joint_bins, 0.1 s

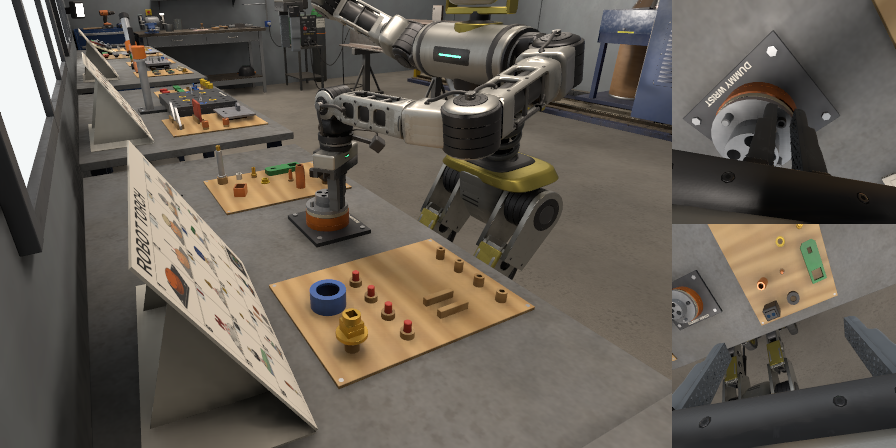R joints 135 60 -102 103 -62 112 -124, 368 -292 1141, 0 0 -100, -17 -99 0, 110. L joints 78 22 -86 98 79 -90 22, 416 40 851, 0 0 -100, 80 60 0, 14. Torso joints 367. Base. Camera 814 836 1236, -40 -81 -44, -89 45 -2

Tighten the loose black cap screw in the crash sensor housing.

128 128 128 128 128 128 128 255 129 129 127 128 129 129 92 1 128 128 128 128
